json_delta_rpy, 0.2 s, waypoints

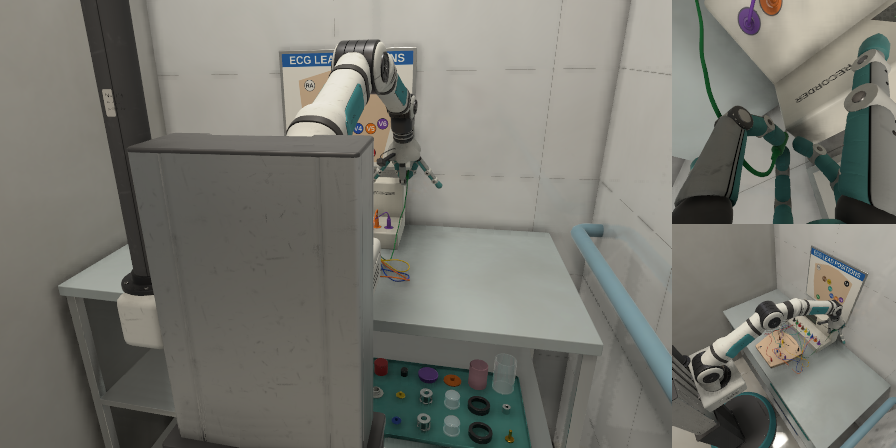R 846 -87 179, 34 -2 -94, 94 0 34, 14, tips 0 -12 130, 108 -35 133, 11 15 138, -10 10 131, -106 -34 136. Base. Camera -580 -215 570, 91 23 -35, 23 -97 -3

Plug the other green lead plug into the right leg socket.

{"arm": {"position": {"x": -2.4, "y": 6.8, "z": 1.8}, "rotation": {"roll": 1.3, "pitch": 0.1, "yaw": 0.4}, "grip": 0.00, "thumb": {"thumb_x": 0.0, "thumb_y": 6.9, "thumb_z": -5.8}, "index": {"index_x": 1.9, "index_y": -0.5, "index_z": -1.3}, "middle": {"middle_x": -0.1, "middle_y": -0.5, "middle_z": -0.9}, "ring": {"ring_x": 5.9, "ring_y": -8.8, "ring_z": -6.9}, "little": {"little_x": -0.2, "little_y": 0.0, "little_z": -0.1}}, "base": {"forward": 0.0, "left": 0.1, "turn_left": 0.0}}
